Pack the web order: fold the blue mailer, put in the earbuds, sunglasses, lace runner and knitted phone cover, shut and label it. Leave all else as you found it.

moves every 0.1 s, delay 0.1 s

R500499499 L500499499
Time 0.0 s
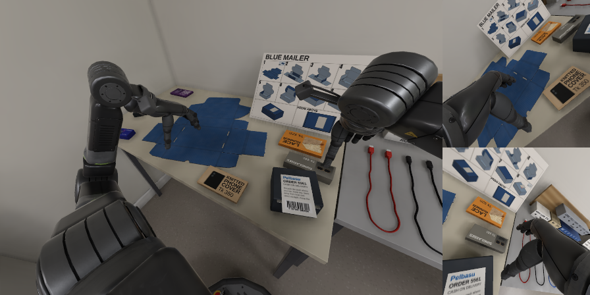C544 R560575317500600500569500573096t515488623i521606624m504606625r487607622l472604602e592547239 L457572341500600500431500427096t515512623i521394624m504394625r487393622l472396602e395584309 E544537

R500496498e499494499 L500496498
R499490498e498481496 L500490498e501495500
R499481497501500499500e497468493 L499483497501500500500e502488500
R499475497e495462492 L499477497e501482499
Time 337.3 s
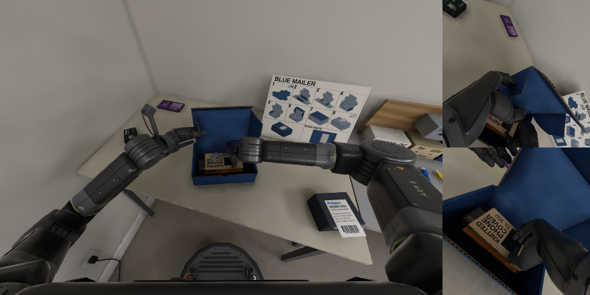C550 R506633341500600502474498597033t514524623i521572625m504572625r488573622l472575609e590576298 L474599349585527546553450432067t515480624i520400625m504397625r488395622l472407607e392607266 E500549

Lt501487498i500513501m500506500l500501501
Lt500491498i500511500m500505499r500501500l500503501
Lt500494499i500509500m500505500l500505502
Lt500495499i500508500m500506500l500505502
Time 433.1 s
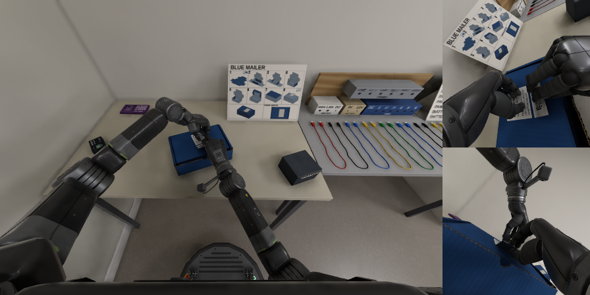C550 R478625356465550579479414546008t514534624i523556624m506558625r490542557l478541551e541631242 L473627370501600501426501433017t517470625i521438625m504438625r487438621l472435609e407590295 E500549

Rt501490499i500506500l501498505 Lt500503501
Rt501490500r500500503l500500503
Rr500500502l500501503 Lt499502501
Rr500500502l501500502 Lt498502500
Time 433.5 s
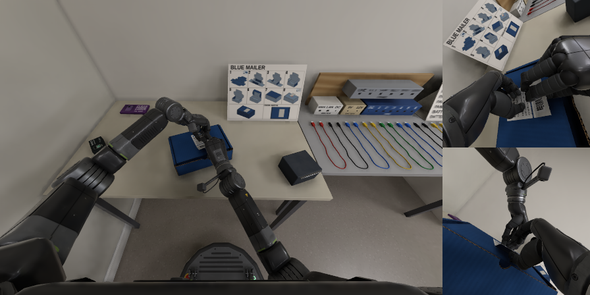C550 R478624357465550579479413546025t515527623i524567625m506567625r490541563l478539557e541631242 L473627370501600501426501433018t518470625i521438625m504438625r487438621l472435609e407590295 E500549

Rt501491502l501500502 Lt498501500
R502502495t501491502r500500502e504502496 Lt498501500
R505502489t501491502l500500501e509502493 Lt497501500
R507502484e514503489 Lt497500500
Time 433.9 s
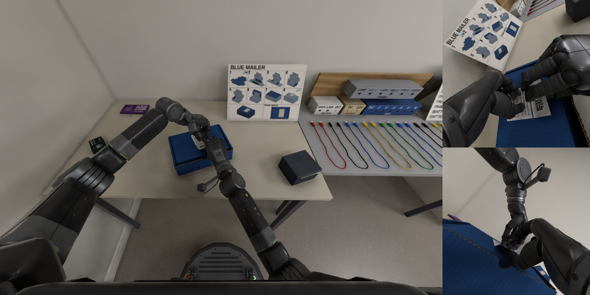C550 R479624356465550579479413545026t515526623i524567625m506567625r490541566l479539559e541631242 L473627370501600501426501433018t517470625i521438625m504438625r487438621l472435609e407590295 E500549

R508502482e516503488
R511499483t500490501e522502492 Lt496499500
R515493484500500500500e532501497 Lt495499500
R522484485t499491501e543499503
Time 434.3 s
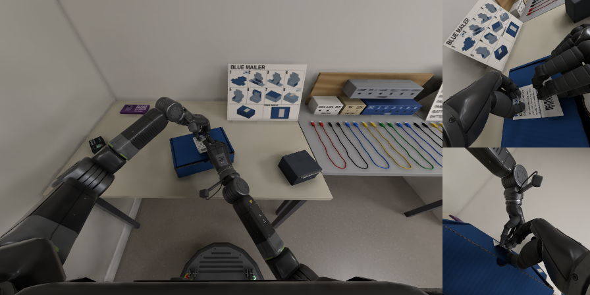C550 R482623350465550579479413545029t517523624i524567625m506567625r490541566l478539560e547632239 L474626370501600501426501433017t517469625i521438625m504438625r487438621l472435609e407590295 E500549

R528474486t498495501 Lt494500500
R526474489t497501500
R515484493t497507499 Lt493502500
Rt497509499 Lt495503500
